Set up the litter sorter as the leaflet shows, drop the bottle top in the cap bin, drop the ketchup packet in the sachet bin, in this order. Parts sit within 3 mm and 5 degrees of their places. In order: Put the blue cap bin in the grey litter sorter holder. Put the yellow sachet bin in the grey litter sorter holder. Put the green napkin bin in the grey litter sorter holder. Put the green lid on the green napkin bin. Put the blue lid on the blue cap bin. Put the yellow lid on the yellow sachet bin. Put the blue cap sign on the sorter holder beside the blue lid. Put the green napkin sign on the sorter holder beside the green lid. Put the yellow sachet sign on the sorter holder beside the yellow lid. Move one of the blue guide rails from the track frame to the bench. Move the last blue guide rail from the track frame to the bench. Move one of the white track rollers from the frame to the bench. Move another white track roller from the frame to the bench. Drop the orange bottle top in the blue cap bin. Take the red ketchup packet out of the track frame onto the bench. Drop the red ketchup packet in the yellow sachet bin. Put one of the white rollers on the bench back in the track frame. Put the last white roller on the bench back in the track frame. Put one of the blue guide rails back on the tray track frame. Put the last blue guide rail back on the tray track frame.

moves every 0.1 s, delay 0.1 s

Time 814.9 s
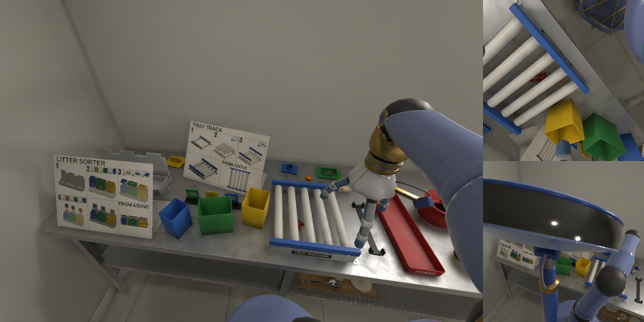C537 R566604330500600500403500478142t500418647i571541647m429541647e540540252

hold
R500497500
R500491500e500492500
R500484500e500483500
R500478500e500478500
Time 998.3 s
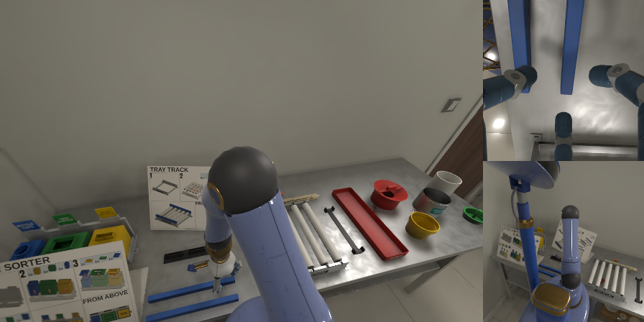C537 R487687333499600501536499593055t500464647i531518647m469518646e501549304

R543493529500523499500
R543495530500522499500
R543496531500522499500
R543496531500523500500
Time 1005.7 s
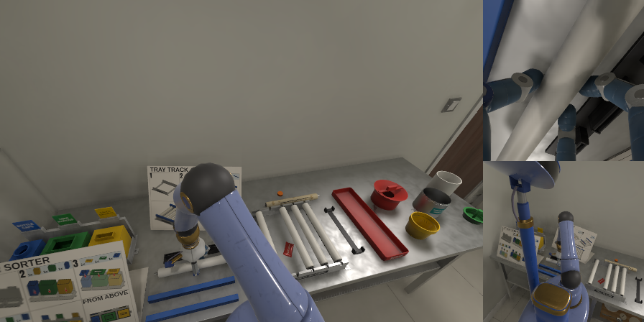C537 R452702345500600501479500598032t500471646i517513644m484514644e480569315

R500507500
R500504500
R500502500
R501501500
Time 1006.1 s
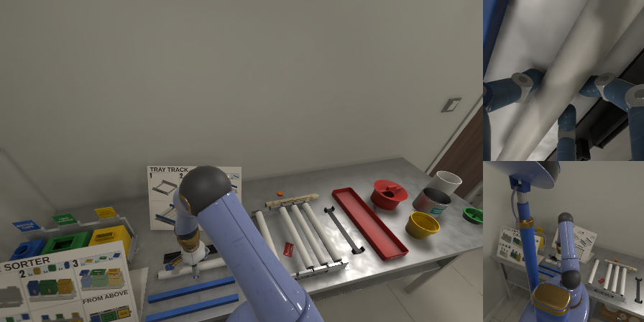C537 R452705345500600501479499598032t500471646i517513644m484514644e479571316

hold
R500500500
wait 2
R500500500t500508498i497495499m503495499
Rt500503499i499498499m501498499
Rt500499500i501500500m499500500
Rt500499500i501501500m499501500
Rt500498500i502501500m498501500
Rt500498500i503501500m497501500
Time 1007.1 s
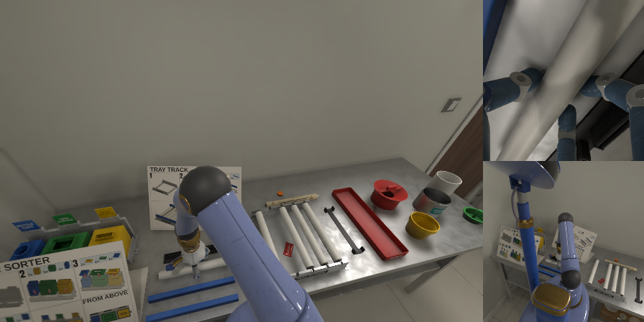C537 R452705345500600501479499598035t500469647i518514644m483515644e479571317

Rt500495500i508503501m492503501
Ri509503502m491503502
Rt500498500i508502502m491502502
Ri506501502m494501502
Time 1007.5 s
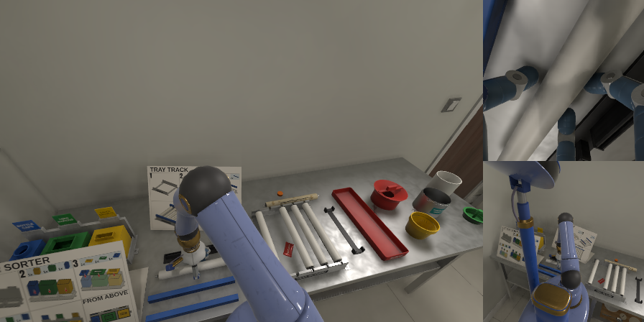C537 R452705345500600501479499598048t500465647i525517645m476517645e479571317

Ri504500501m496500501
R500497500
R501493500m498500500
R501486501
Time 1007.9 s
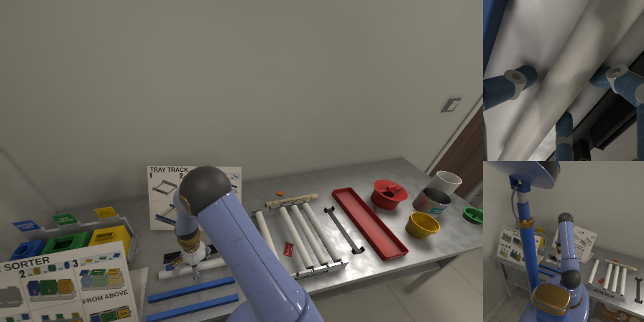C537 R452704345500600501479499598053t500465647i530517647m471517646e480570316

R503480502500501500500
R512478504500505500500
R524481508500511500500t500499500i501501500m499500500
R536484511499516500500
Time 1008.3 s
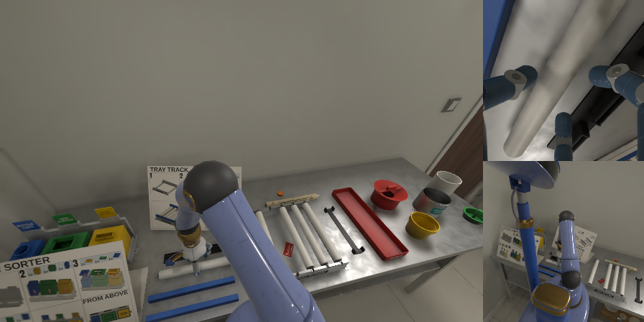C537 R458695347499600501487499599054t500465647i530517647m470518646e486563314

R544487513499519500500
R549490513500521499500
R550492513500521499500
R549492514500521500500
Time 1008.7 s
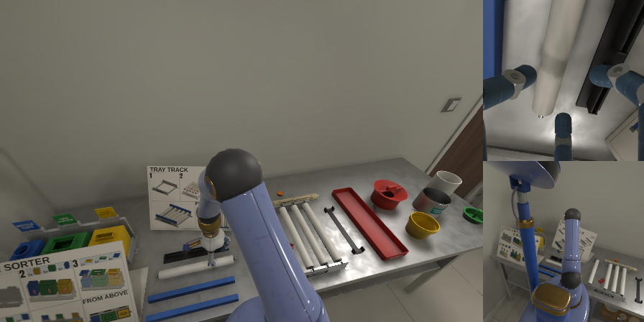C537 R476691352500600501514499599055t500464647i531518647m469518646e496558315

R549492514500521500500
R549492513500521499500
R550493512499522499500
R550493513499522500500
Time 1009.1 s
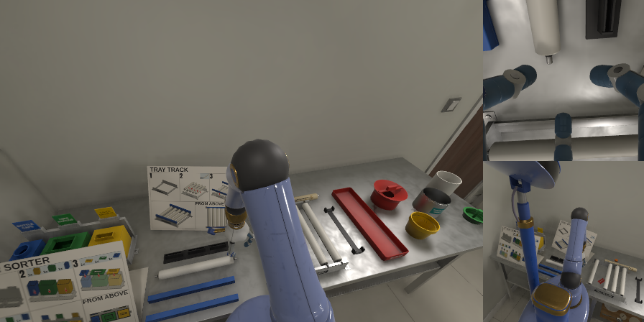C537 R497687357500600501544499590055t500464647i531518647m469518646e507555316

R550494514500521500500
R549494515500521499500
R549494515500522499500
R548496514500522499500
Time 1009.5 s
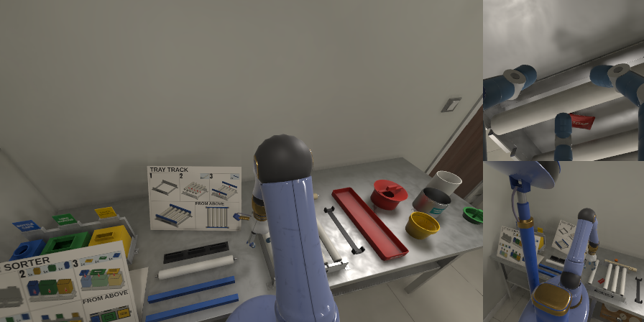C537 R519684364500600500571500570055t500464647i531518647m469518646e516555318

R548497513500521500500e521504508
R548497513500521500500e521505509
R547498513500521499500e518507510
R542501513500519499500e515509511
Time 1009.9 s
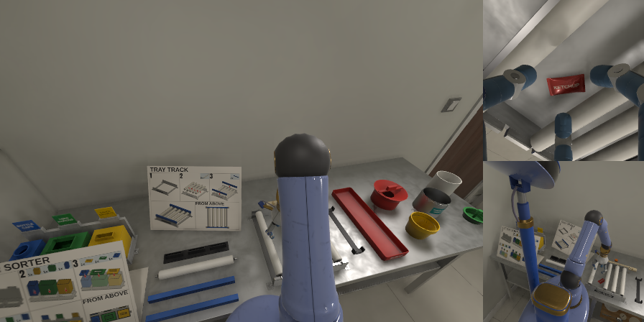C537 R540683369500600500590500543055t500464647i531518647m469518646e524557322

R536503512501516499500e513510511
R526506508501511500500e510510510
R516508504501506500500e507509508
R508507502500503499500e504506505
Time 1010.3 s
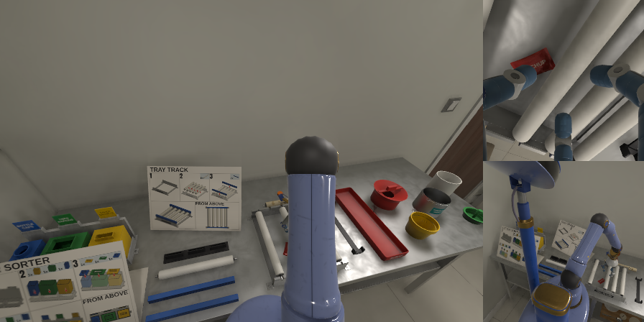C537 R554685374500600500597500524055t500464647i531518647m469518646e529562327

R504504501e502503503
Re500501501
hold
hold
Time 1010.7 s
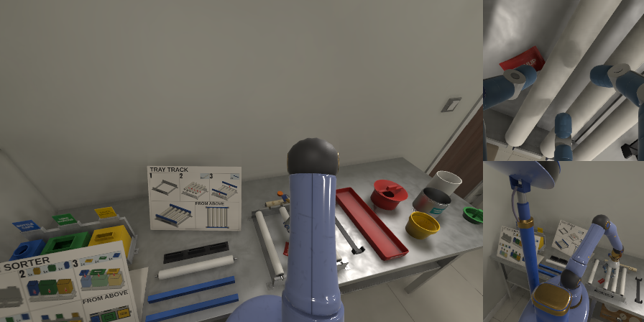C537 R555687374501600500598499522055t500464647i531518647m469518646e530562327

hold
R500508501500501500500
R499516501500501501500
R499518501
R500516499
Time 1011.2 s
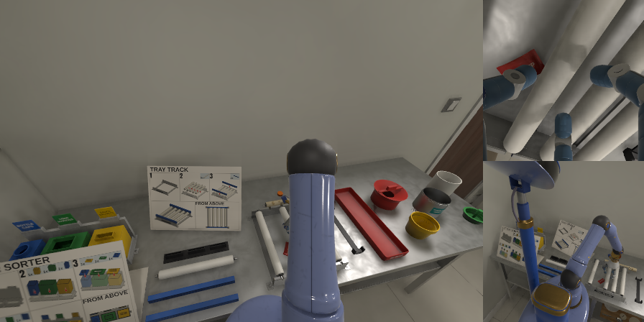C537 R555691374500600500598500521055t500464647i531518647m469518646e531566330

R501514499
R501511500t500502500i499499500m502499500
R500507500t500504499i495497499m504498499
R500504500t500502500i499499500m501500500
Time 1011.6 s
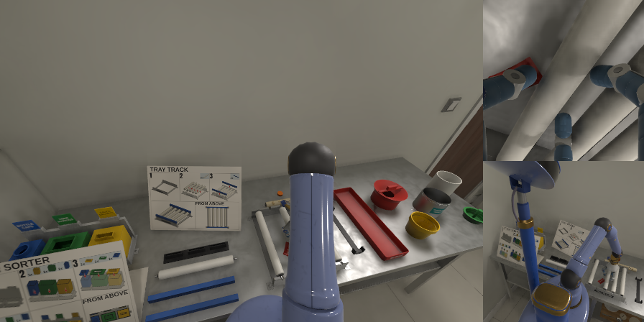C537 R555697374500600500598500521054t500465647i530518647m470517646e532568333

R500502500
hold
hold
Rt500505500i496497500m504498500
hold
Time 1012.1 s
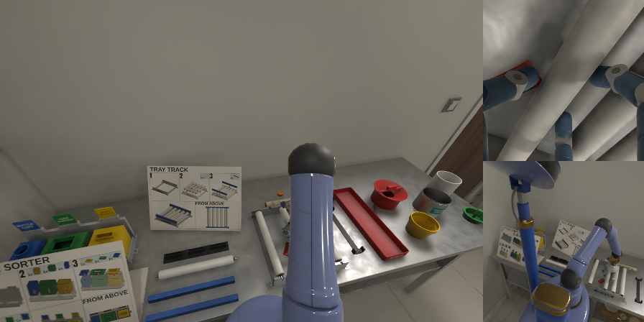C537 R555698374500600500598500521052t500466647i529517647m470517646e532569333

Rt500505500i495497500
Rt500501500i496498500m504498500
Rt500502499i497499499m502499499
Rt500506498i493496497m506496498
Rt500510497i489493495m510493496
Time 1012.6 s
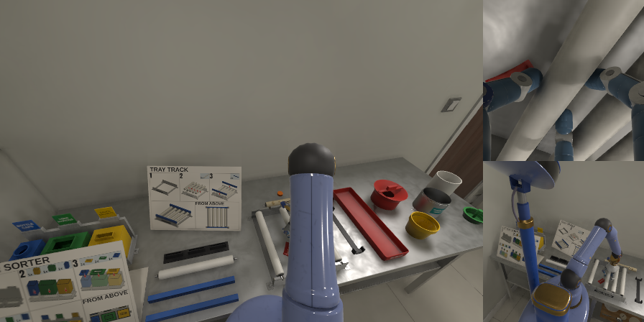C537 R555698374500600500598500521042t500470647i524515647m475515646e532569333

Rt500511496i489493495m510493496
R500498500t500511496i490493496m509493496
R500495500
R500490500
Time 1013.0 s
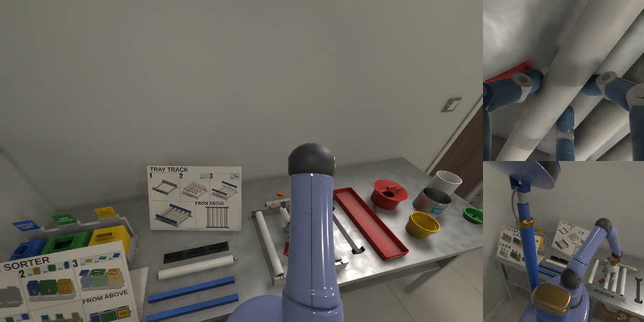C537 R555697374500600500598500521033t500471646i517513644m481514644e532568333

R500486500
R500486500
R500486500
R500489500
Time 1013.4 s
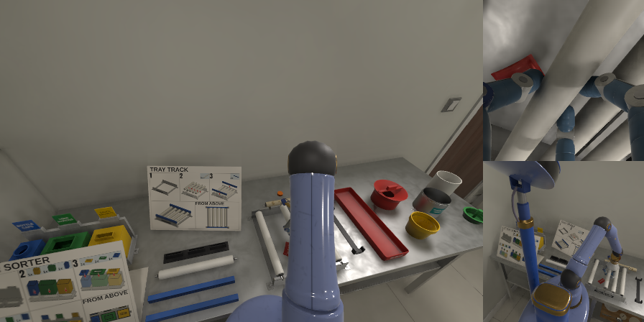C537 R555692374500600500598500521032t500471646i517514644m481513644e531565330

hold
R500498500
hold
hold
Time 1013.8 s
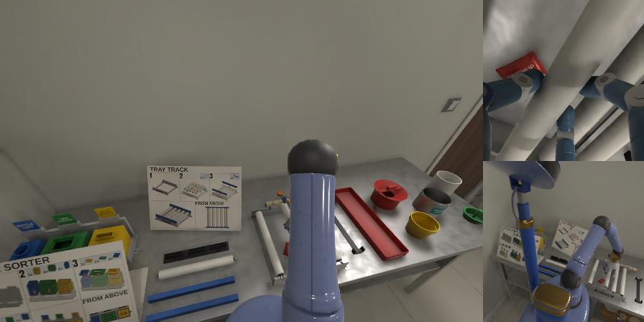C537 R555690374500600500598500521032t500471646i517514644m482513644e531564329

R498488499500499500500
R494476497500497500500
R482472490500494500500
R470475485500490500500
